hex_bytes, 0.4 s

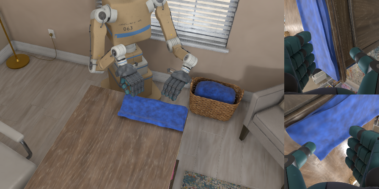R -63 1256 1198, 31 80 -51, 66 -57 -49, 76, tips 0 -52 180, 43 49 183, 14 49 183, -14 49 183, -43 49 183. L 198 1323 1216, -46 61 -65, 36 79 49, 89, tips 0 59 180, 43 -56 183, 14 -56 183, -14 -56 183, -43 -56 183. Camera 2145, 0 73 68, 100 0 0

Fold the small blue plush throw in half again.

7C29AD98A9F590460281A80080080080080080080080080080080080080080080088C81191A75F8B88A66CC800800800800800800800800800800800800800800800
